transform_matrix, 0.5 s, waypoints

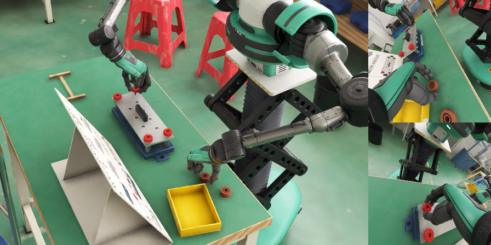R 433 -115 87, 0 0 -100, -84 55 0, 19, tips 14 27 125, 25 61 125, 6 61 125, -10 43 55, -22 42 51. L 394 283 21, 0 0 -100, -20 98 0, 44, tips 15 -18 124, 24 -76 125, 6 -76 125, -10 -41 66, -22 -39 59. Base. Camera 997 1161 1053, -40 -67 -62, -88 48 5
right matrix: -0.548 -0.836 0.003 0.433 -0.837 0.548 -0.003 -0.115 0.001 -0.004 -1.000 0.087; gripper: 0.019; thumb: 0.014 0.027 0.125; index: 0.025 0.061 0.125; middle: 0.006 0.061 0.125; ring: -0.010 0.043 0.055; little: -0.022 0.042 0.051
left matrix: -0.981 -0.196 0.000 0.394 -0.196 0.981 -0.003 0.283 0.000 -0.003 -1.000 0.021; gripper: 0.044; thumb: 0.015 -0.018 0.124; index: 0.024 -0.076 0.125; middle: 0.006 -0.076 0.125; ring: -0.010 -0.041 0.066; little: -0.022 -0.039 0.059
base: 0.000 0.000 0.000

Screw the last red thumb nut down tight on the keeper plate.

right matrix: -0.880 -0.474 -0.001 0.434 -0.474 0.880 -0.003 -0.114 0.002 -0.002 -1.000 0.080; gripper: 0.004; thumb: 0.018 0.045 0.119; index: 0.022 0.051 0.121; middle: 0.006 0.057 0.123; ring: -0.010 0.043 0.056; little: -0.021 0.041 0.051
left matrix: -0.980 -0.197 0.003 0.395 -0.197 0.980 -0.003 0.283 -0.002 -0.003 -1.000 0.013; middle: 0.006 -0.077 0.125; ring: -0.010 -0.041 0.065; little: -0.021 -0.038 0.058
